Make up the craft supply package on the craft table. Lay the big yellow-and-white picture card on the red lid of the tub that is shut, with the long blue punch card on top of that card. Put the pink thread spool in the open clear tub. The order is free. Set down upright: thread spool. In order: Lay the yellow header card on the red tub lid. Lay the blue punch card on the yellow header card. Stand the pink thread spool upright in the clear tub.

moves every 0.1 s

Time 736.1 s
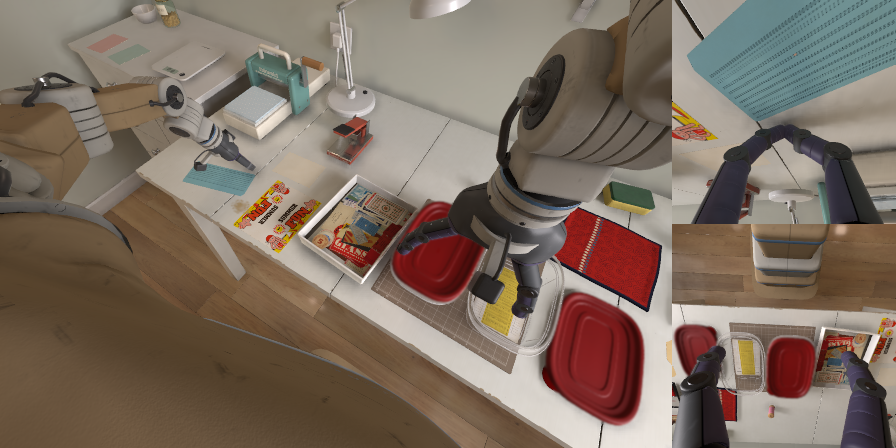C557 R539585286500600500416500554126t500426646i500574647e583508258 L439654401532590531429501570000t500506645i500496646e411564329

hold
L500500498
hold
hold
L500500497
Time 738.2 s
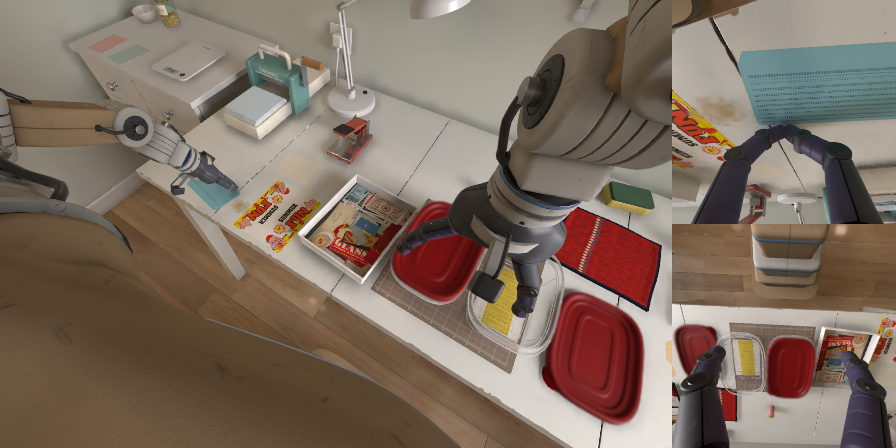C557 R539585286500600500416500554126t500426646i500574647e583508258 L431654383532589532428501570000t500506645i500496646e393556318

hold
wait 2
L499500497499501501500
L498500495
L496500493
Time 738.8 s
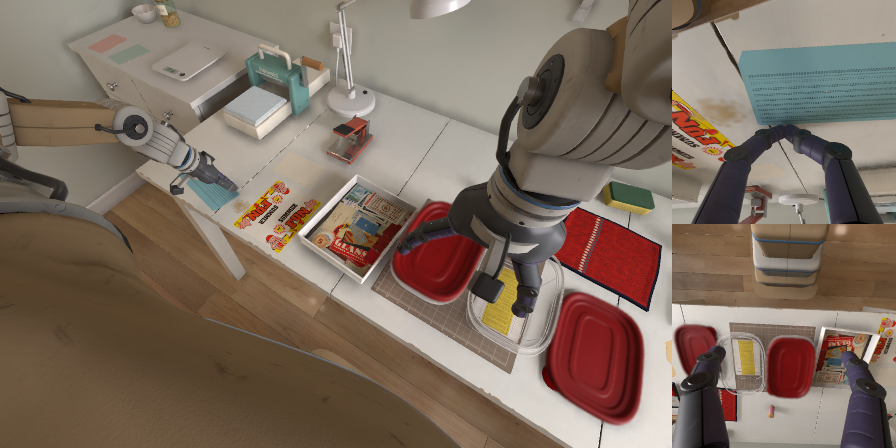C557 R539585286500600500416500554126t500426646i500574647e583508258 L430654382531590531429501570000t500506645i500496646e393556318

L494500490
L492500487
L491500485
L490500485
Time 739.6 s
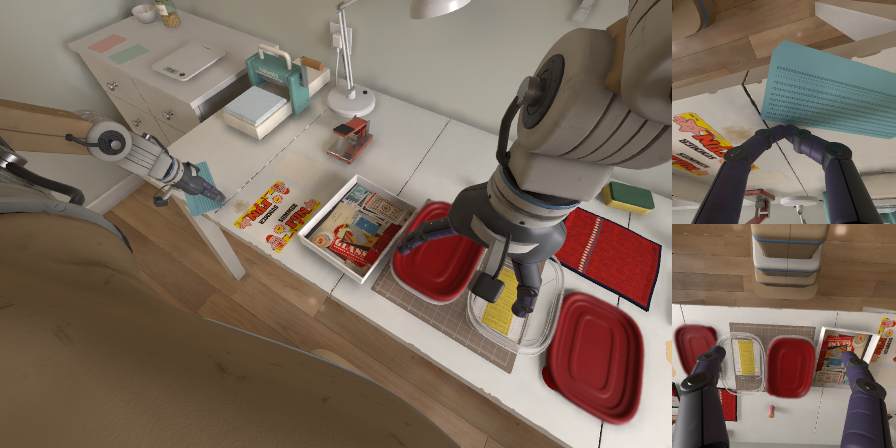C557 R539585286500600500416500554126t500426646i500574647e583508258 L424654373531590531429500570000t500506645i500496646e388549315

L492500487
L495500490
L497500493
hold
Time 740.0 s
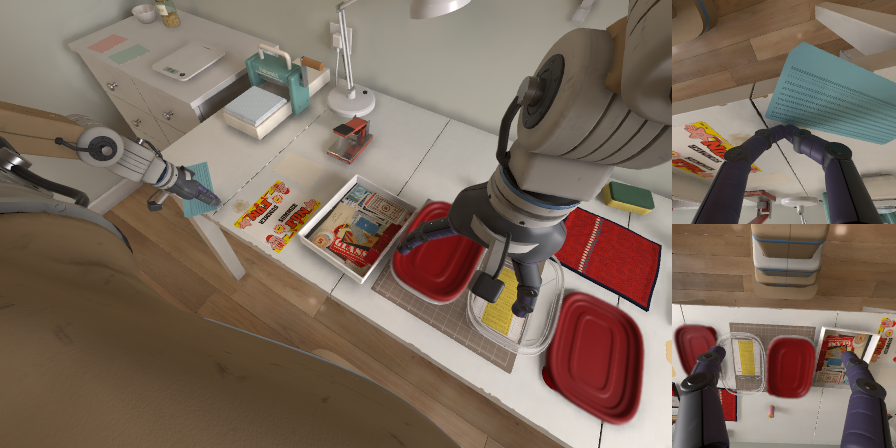C557 R539585286500600500416500554126t500426646i500574647e583508258 L422654370531590531429500570000t500506645i500496646e387547314

hold
L501494499
L504488500
L513481504500499500500
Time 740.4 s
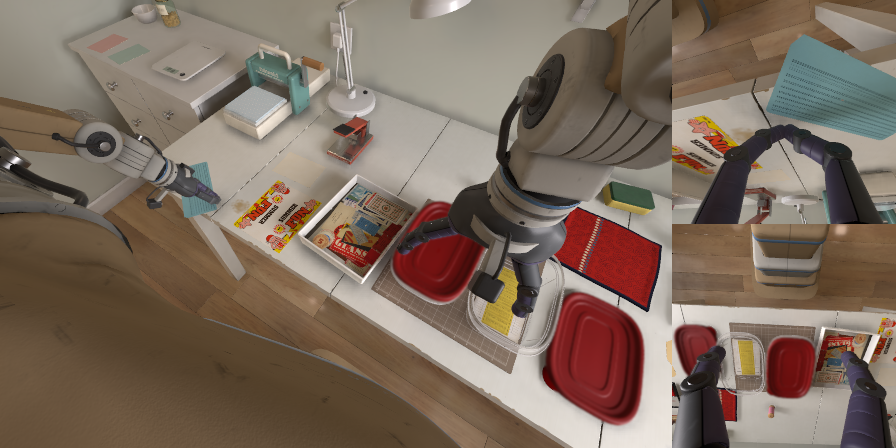C557 R539585286500600500416501554126t500426646i500574647e583508258 L423652371531590530429501570000t500506645i500496646e387546314

L522478505500498500500
L534483507500496500500
L544491507500495500500
L550497508500494500500
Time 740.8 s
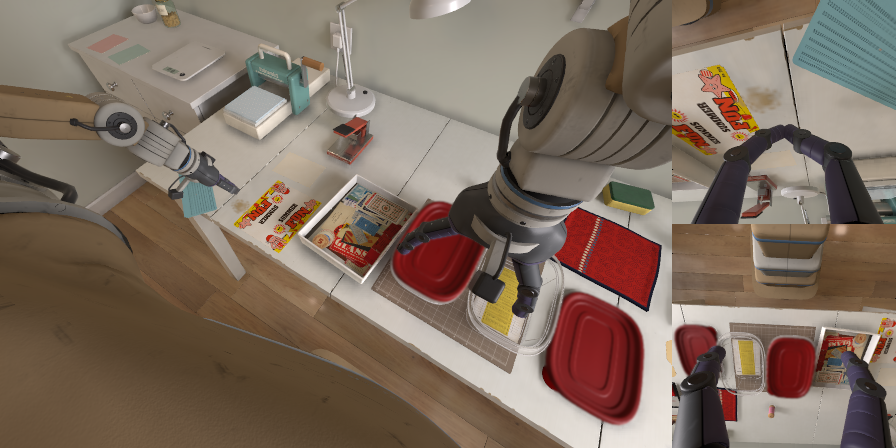C557 R539585286500600500416500554126t500426646i500574647e583508258 L438647374529590532425501566000t500506645i500496646e388548316

L551497509500494500500
L551497509500494500500
L551497508500494500500
L550497508501494500500
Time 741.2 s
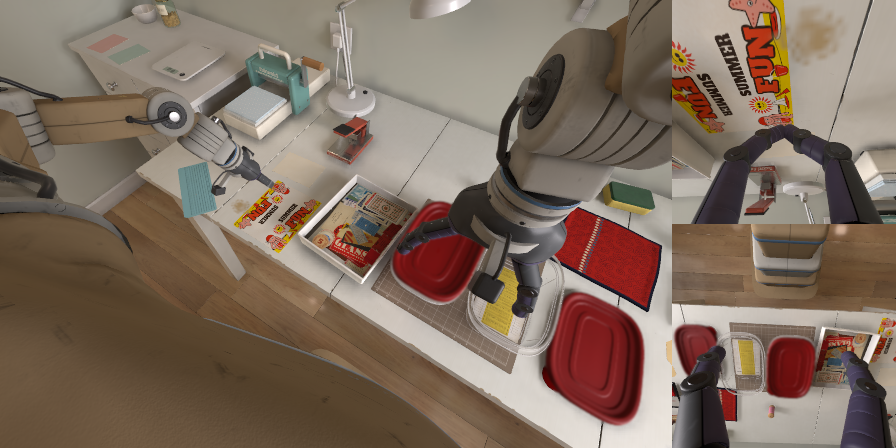C557 R539585286500600500416500554126t500426646i500574647e583508258 L458646378527590535419501559000t500506645i500496646e398560321

L548498508501494500500
L544503508500495501500
L535509506500496501500
L524511504
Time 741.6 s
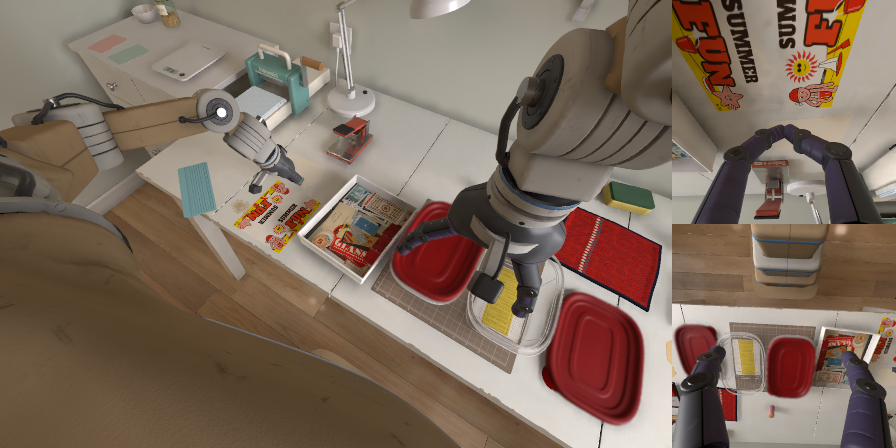C557 R539585286500600500416500554126t500426646i500574647e582508258 L475649382524590536416501554000t500506645i500496646e412570327

L514510501
L505505500
hold
hold
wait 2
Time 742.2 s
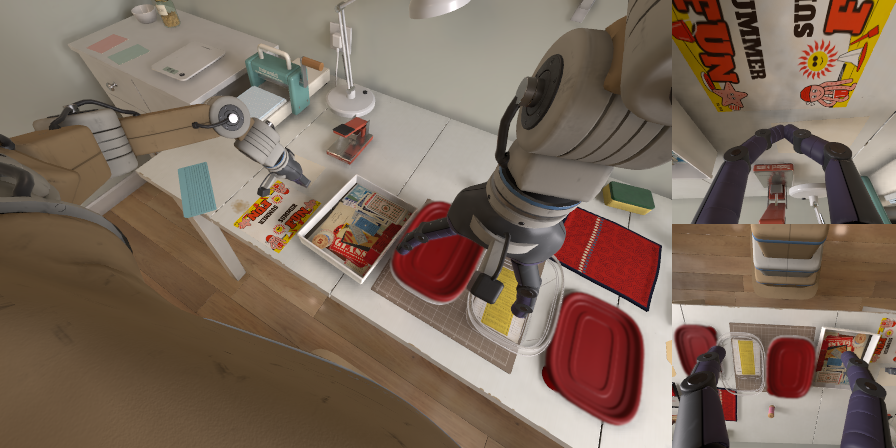C557 R539585286500600500416500554126t500426646i500574647e583508258 L477651383524590537416500554000t500506645i500496646e416572328

hold
L499498499
hold
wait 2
L500501499
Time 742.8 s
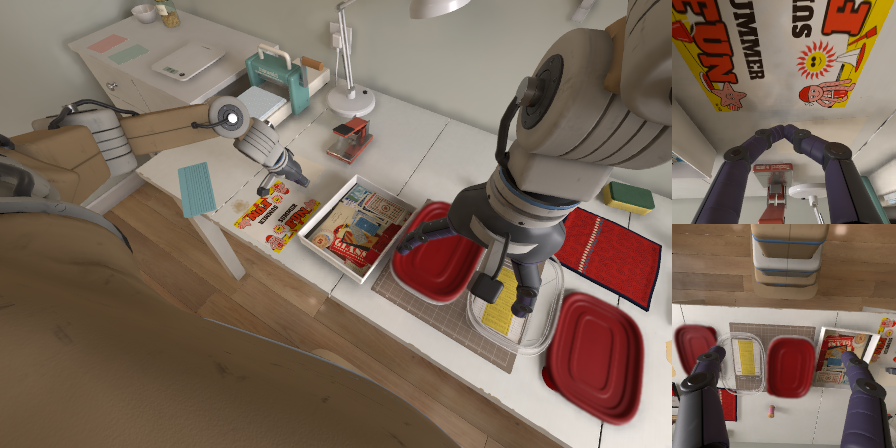C557 R539585286500600500416500554126t500426646i500574647e582508258 L477652383524590537416500554000t500506645i500496646e416572327

L500507499
L501509499
L501505498
L500501498
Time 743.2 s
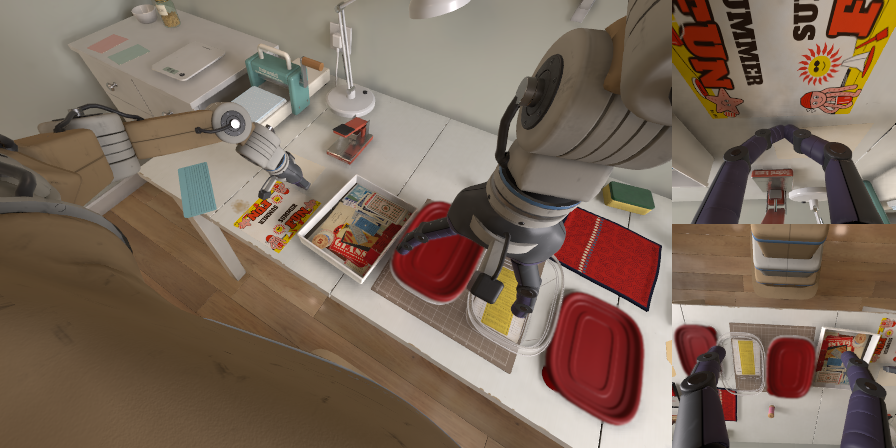C557 R539585286500600500416500554126t500426646i500574647e582508258 L477654383524590537416500554000t500506645i500496646e416573327

L500501498
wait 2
L500500498
hold
L499500497
L497500494
L495500490
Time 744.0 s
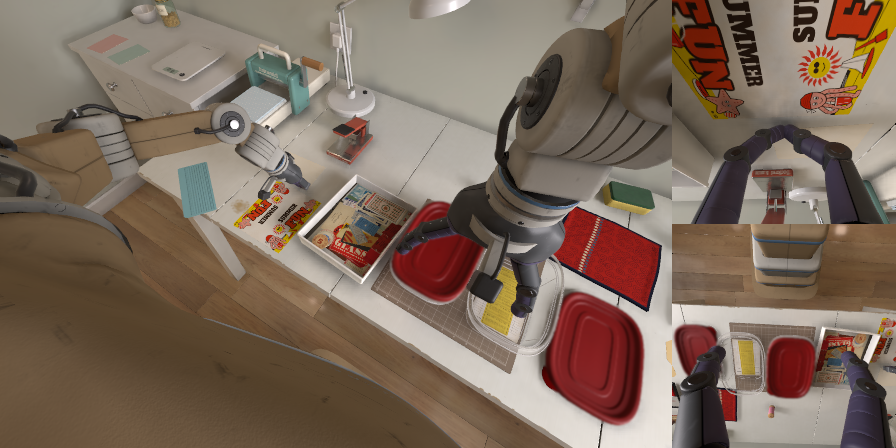C557 R539585286500600500416500554126t500426646i500574647e582508258 L476654383524590537416500554000t500506645i500496646e416573327

L492500486
L490499484
L490500483
L490500484
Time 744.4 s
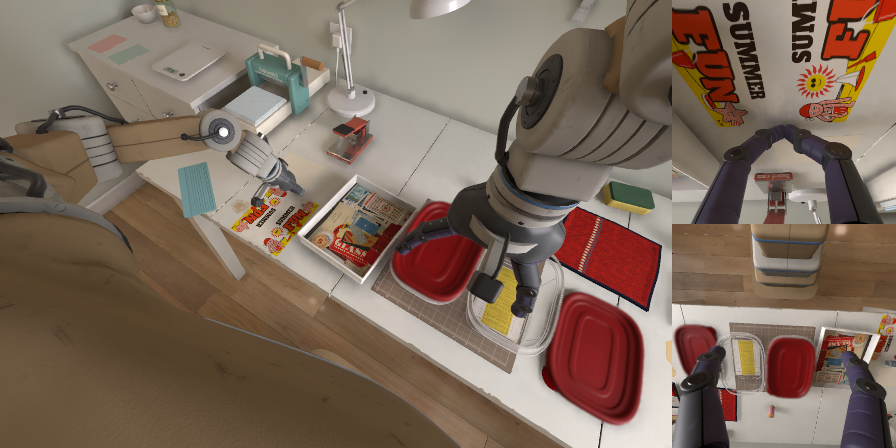C557 R539585286500600500416500554126t500426646i500574647e582508258 L473654377524590537416500554000t500506645i500496646e410572325

L491500484
L490500483
L490500483
L491500485
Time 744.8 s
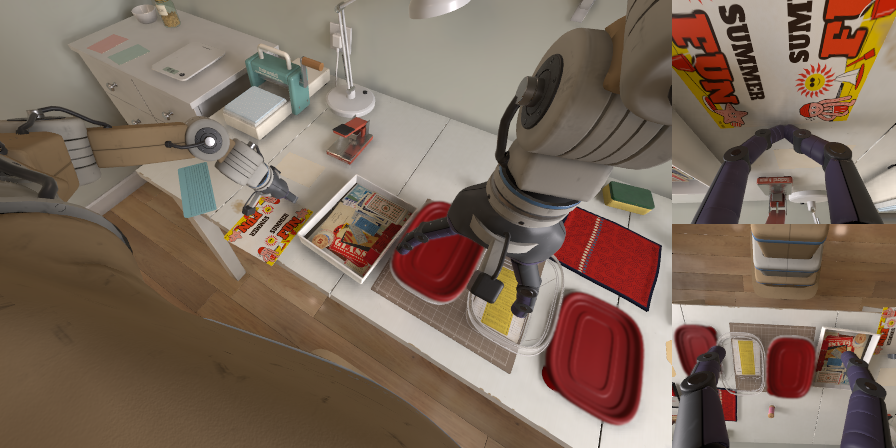C557 R539585286500600500416500554126t500426646i500574647e583508258 L469654371524590537416500554000t500506645i500496646e405571322

L493500488
L496500491
hold
hold
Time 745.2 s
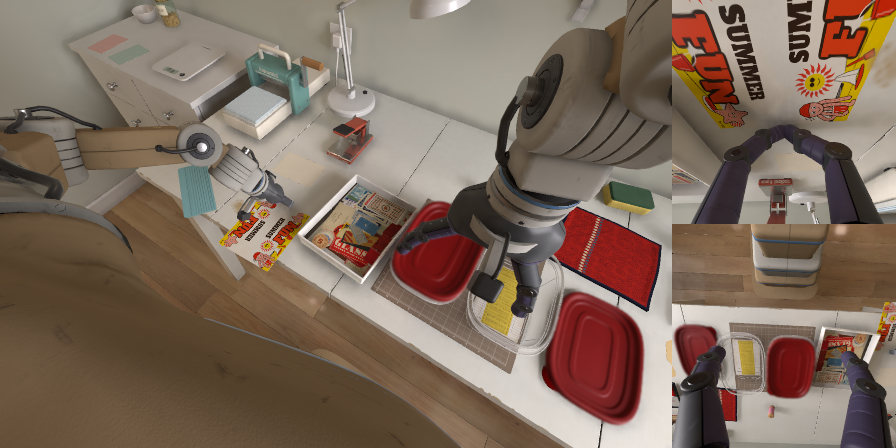C557 R539585286500600500416500554126t500426646i500574647e583508258 L467654369524590537416500553000t500506645i500496646e403570321

hold
L500493498t500482490i500528482
L500487497500500499500t500497496i500509493
L498479492499497494500t500514500i500486499
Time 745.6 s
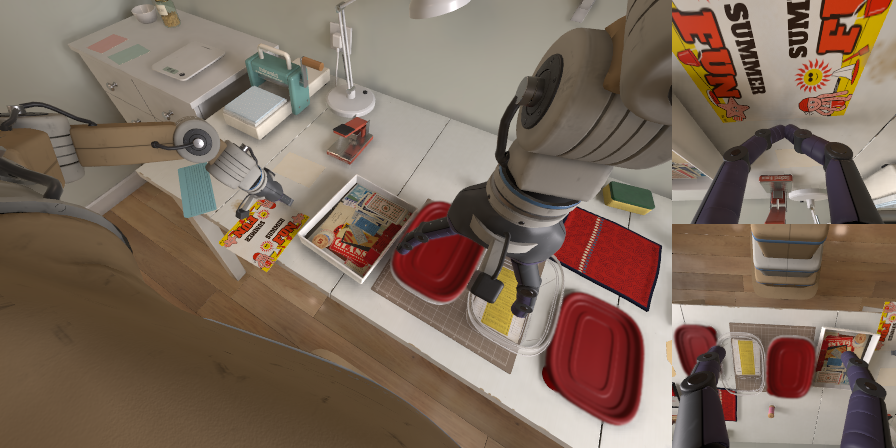C557 R539585286500600499416500554126t500426646i500574647e583508258 L467651368525590537415502553000t500508645i500496645e402568321

L494476484497495489500t500516501i500478501
L491482476496492482500t500517502
L489491469495491478500
L488495466494490476500i500494500
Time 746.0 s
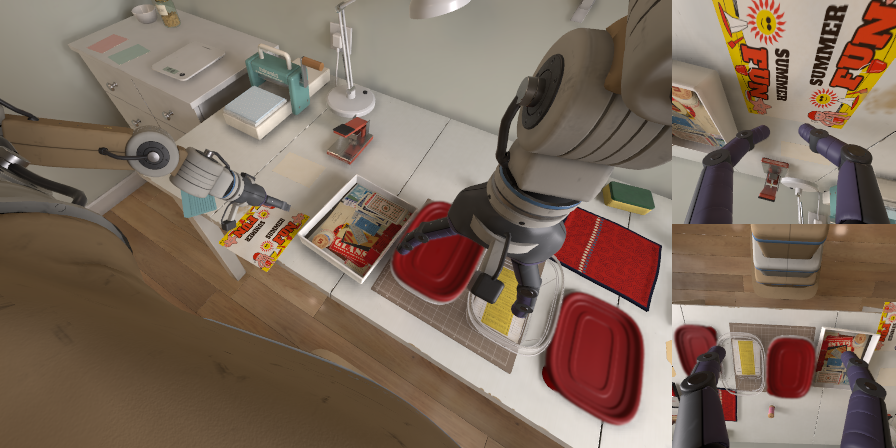C557 R539585286500600500416500554126t500426646i500574647e583508258 L464646358543583535413527542033t500525646i500476647e391558316

L488495465494490475500t500502500
L488495465495490474500
L487495465495489474500
L486496467496489475500
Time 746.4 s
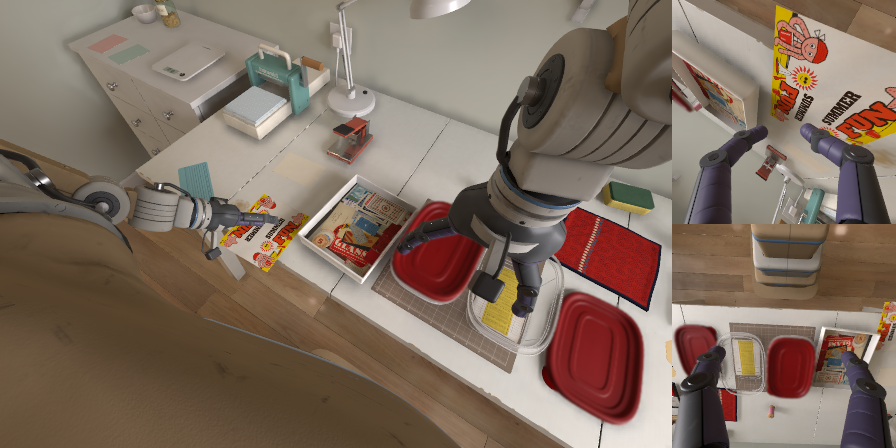C557 R539585286500600499416500554126t500426646i500574647e583508258 L460644344564568537423559525036t500526646i500474646e385549311

L485496466495489474500
L486497466496489474500
L487497464495489474500
L488498465495489475500
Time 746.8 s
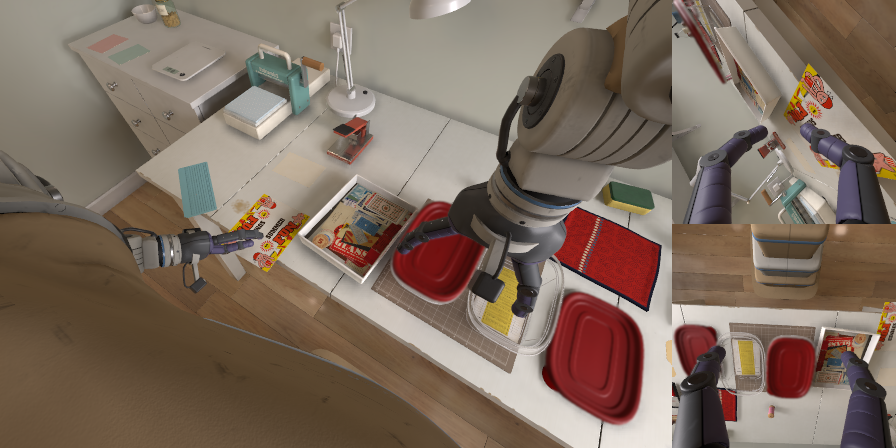C557 R539585286500600500416500554126t500426646i500574647e583508258 L455642331578546544446583510036t500527646i500474646e383556305

L489500465495489475500
L490508466496489475500
L491518469496489475500
L494531474496490477500
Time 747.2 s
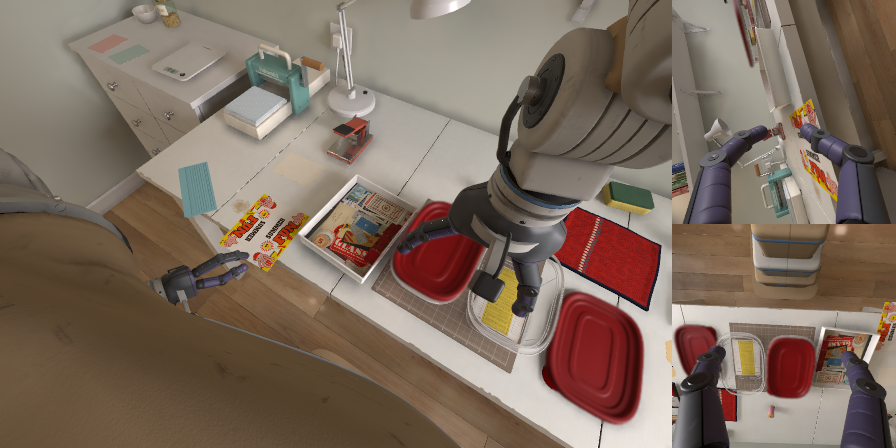C557 R539585286500600500416500554126t500426646i500574647e583508258 L451647319582520553478597497036t500527646i500474646e384574287

L498538480496491481500e540563431
L500531488497494489500e537544450
L500519495e522521476
L501508501
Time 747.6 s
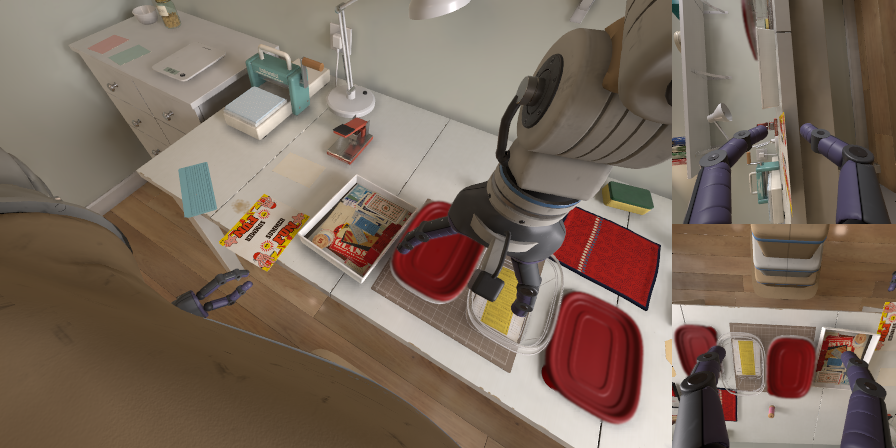C557 R539585286500600500416500554126t500426646i500574647e583508259 L450658315581511558492599493036t500527646i500474646e397592268

L501503501
hold
hold
hold
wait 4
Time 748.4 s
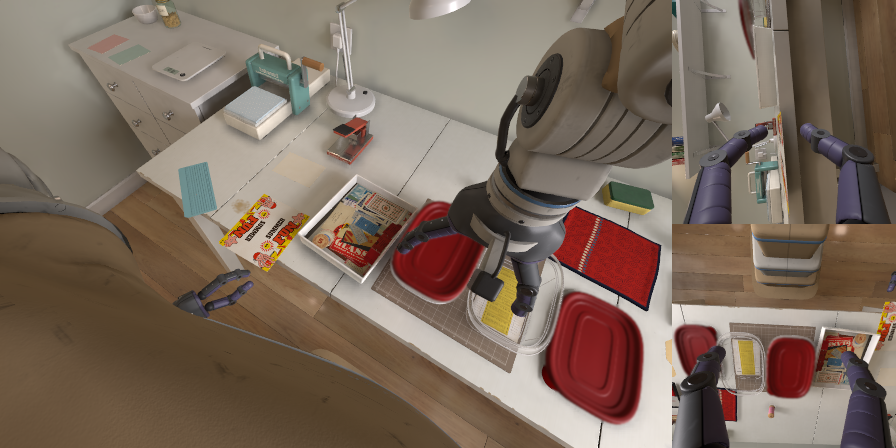C557 R539585286500600500416500554126t500426646i500574647e583508258 L451658315580511558491599493036t500527646i500474646e397593267

L503499502
L507500505
L512500510
L515499513
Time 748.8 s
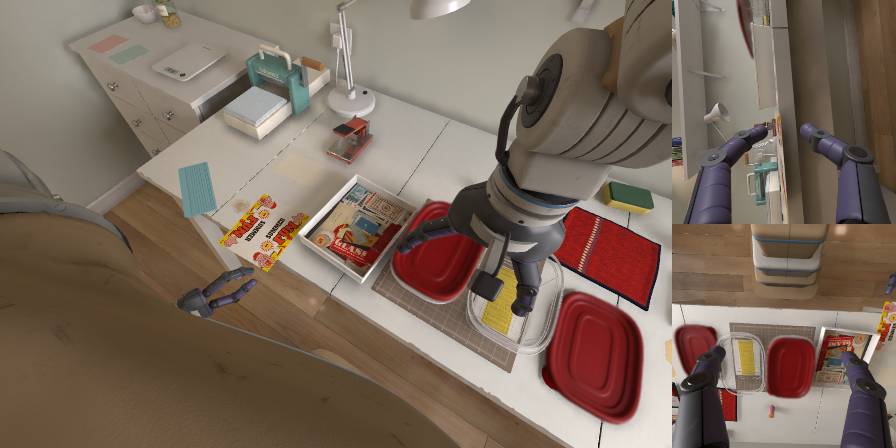C557 R539585286500600500416500554126t500426646i500574647e583508259 L453659318580511558491599493036t500527646i500474646e398593269

L515499514
L514499512
L512499511
L509499508
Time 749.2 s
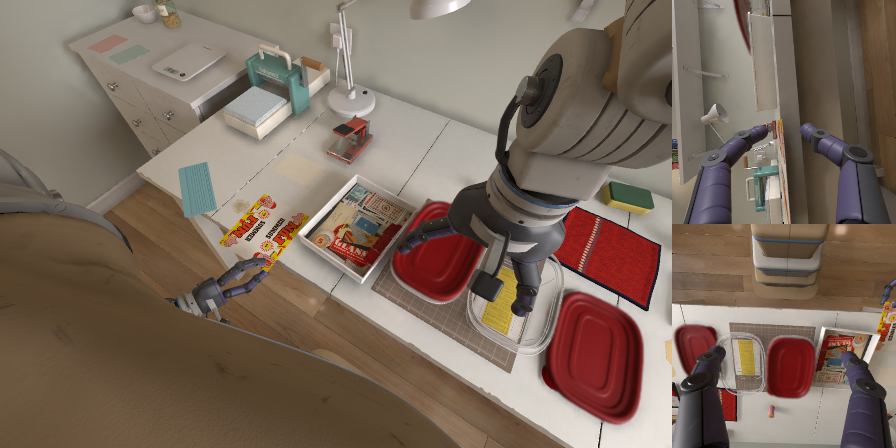C557 R539585286500600500416500554126t500426646i500574647e583508258 L459659323580511558491599493036t500527646i500474646e399594274

L505499503
L502499500
hold
hold
Lt500495500i500505500
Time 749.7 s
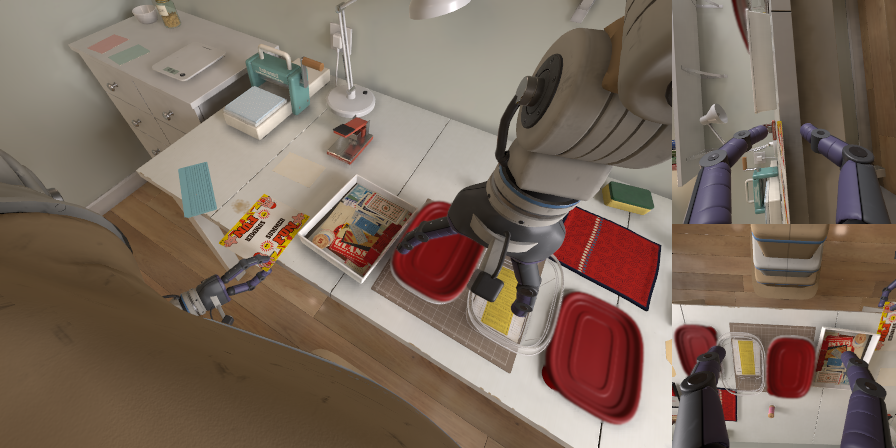C557 R539585286500600500416500554126t500426646i500574647e583508258 L460659324580511558491599493036t500527646i500474646e399594274

hold
Lt500495500
Lt500495500i500505500
Lt500495500i500505500
